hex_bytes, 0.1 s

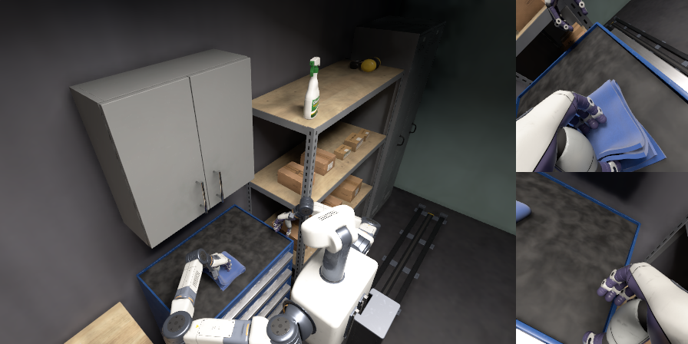R 104 1177 1078, -12 96 -25, -77 7 64, 51, tips 15 14 125, 21 80 126, 4 80 126, -12 80 122, -27 82 109. L -196 1214 855, 0 100 0, -70 0 -71, 53, tips 15 -13 124, 21 -81 126, 4 -81 125, -13 -80 122, -27 -83 109. Base. Camera 1252, -1 59 81, 100 2 0

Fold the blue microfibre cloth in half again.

80080080080080080076B80080080080080080080080080080080080080080080080182380C800800800737800800800800800800800800800800800800800800800800800800
